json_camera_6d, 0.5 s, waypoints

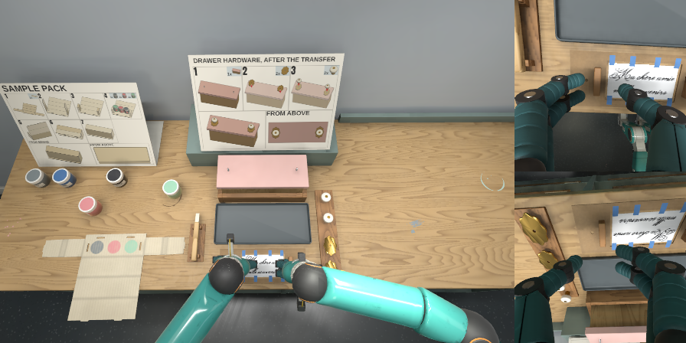R 106 260 814, 1 18 98, -100 0 1, 39, tips 0 -30 146, 12 26 147, -12 26 147. L -63 259 846, 0 18 98, 100 0 0, 40, tips 0 31 146, 12 -26 147, -12 -26 147. Base. Camera 956, 0 -42 -91
{"right": {"position": [0.106, 0.260, 0.814], "rotation": [0.001, 0.983, -0.182, -1.000, 0.002, 0.008], "gripper": 0.039, "thumb": [0.000, -0.030, 0.146], "index": [0.012, 0.026, 0.147], "middle": [-0.012, 0.026, 0.147]}, "left": {"position": [-0.063, 0.259, 0.846], "rotation": [-0.001, -0.983, 0.181, 1.000, -0.002, -0.002], "gripper": 0.040, "thumb": [0.000, 0.031, 0.146], "index": [0.012, -0.026, 0.147], "middle": [-0.012, -0.026, 0.147]}, "base": [0.000, 0.000, 0.000]}

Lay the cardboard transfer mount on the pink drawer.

{"right": {"position": [0.106, 0.274, 0.846], "rotation": [0.000, 0.984, -0.180, -1.000, 0.001, 0.005], "gripper": 0.036, "thumb": [0.000, -0.028, 0.145], "index": [0.012, 0.026, 0.146], "middle": [-0.012, 0.026, 0.146]}, "left": {"position": [-0.063, 0.262, 0.853], "rotation": [-0.001, -0.983, 0.182, 1.000, -0.002, -0.003], "gripper": 0.035, "thumb": [0.000, 0.027, 0.146], "index": [0.012, -0.026, 0.147], "middle": [-0.012, -0.026, 0.147]}, "base": [0.000, 0.000, 0.000]}
